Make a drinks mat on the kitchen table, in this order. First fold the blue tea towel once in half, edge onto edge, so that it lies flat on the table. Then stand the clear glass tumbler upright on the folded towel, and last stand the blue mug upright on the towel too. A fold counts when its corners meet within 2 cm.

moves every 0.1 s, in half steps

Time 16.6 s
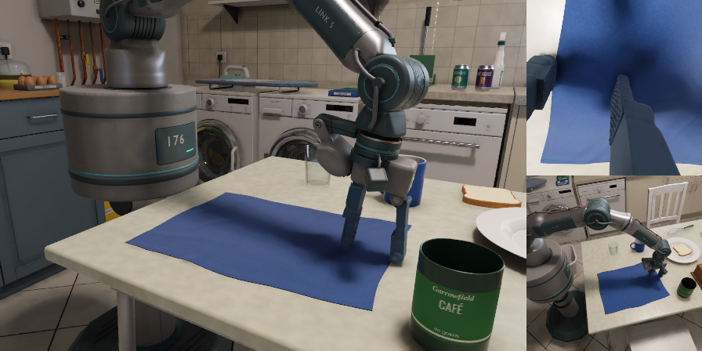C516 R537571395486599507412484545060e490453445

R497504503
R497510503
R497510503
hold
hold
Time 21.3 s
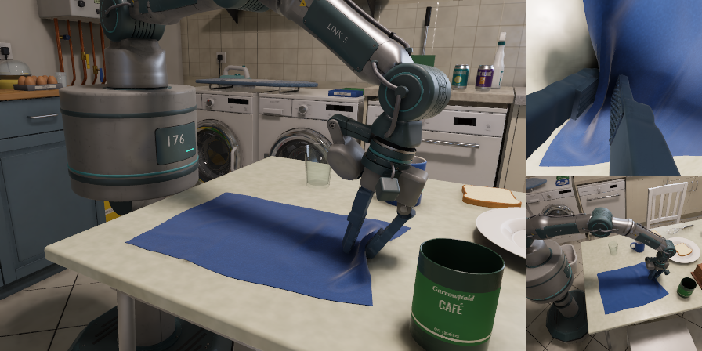C516 R537572395476596513415473544015e492465445

R496506505502500505495
hold
R496504505
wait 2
R496506505
R496504505500500500503
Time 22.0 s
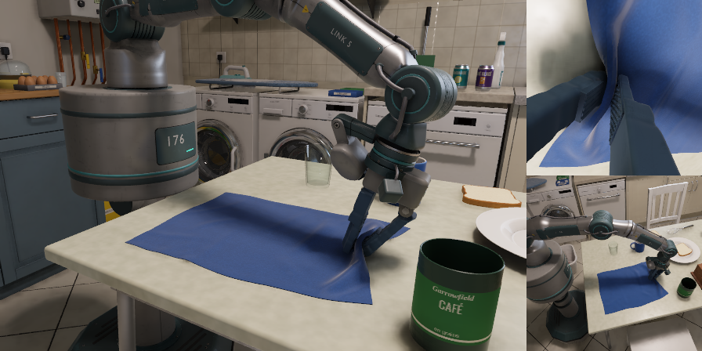C516 R537572395474596513415470544009e492468445

R496504505500500500503
R496504505500500500503
R496504505500500500495
hold
hold
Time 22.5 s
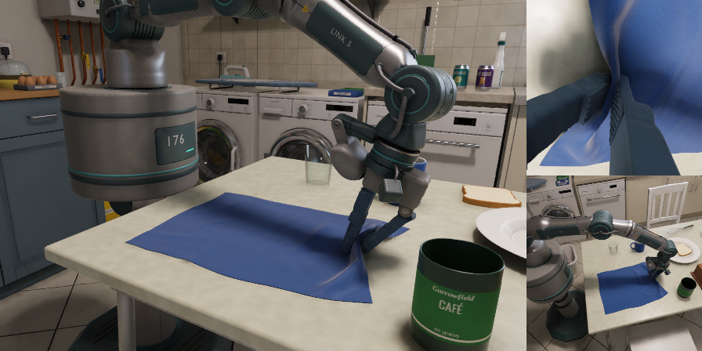C516 R537572395474596513415471544004e492468445

hold
R496506505
R496506505501500503495
hold
R496504505500500500500
hold
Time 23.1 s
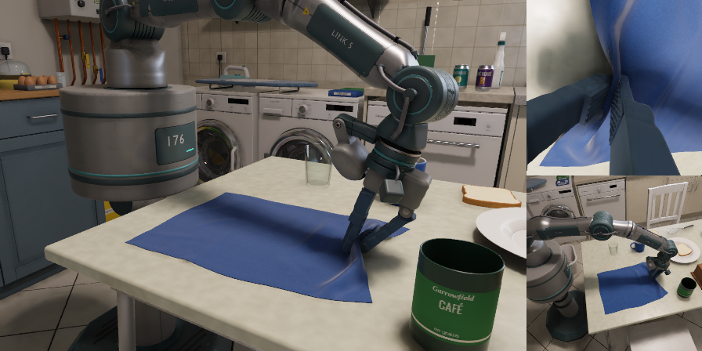C516 R537572395473595514416470544002e492469445

hold
hold
R496496505
R496484505499500497500
R494468504
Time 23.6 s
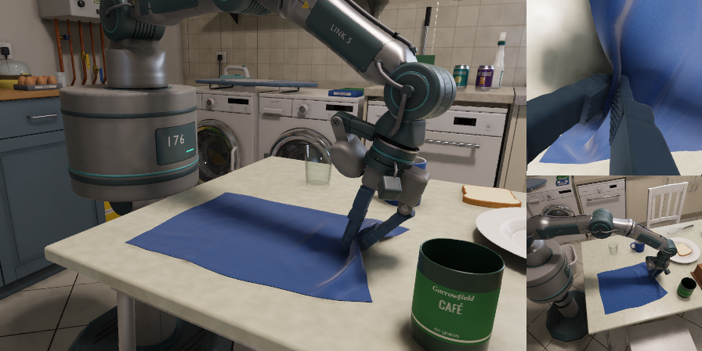C516 R537571395474596513415471544002e492466445

R491458505498500495500
R489454506497500492500
R486454508497500492500
R484456509496500494500
R483460511496500494500
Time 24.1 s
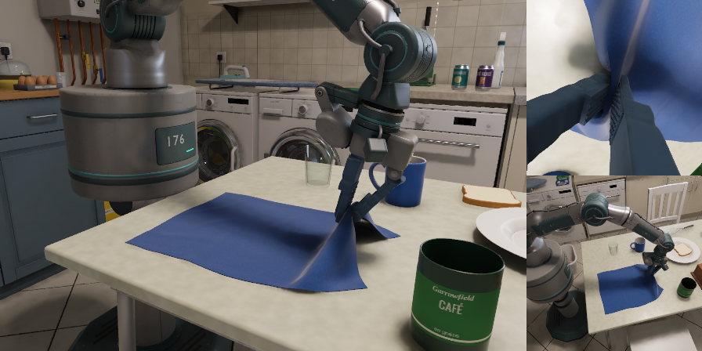C516 R533560396480597510414478545002e489447446

R482460512497500492500
R480462514495500490500
R475462514495500491500
R473464515497500492500
R473468515497500492500
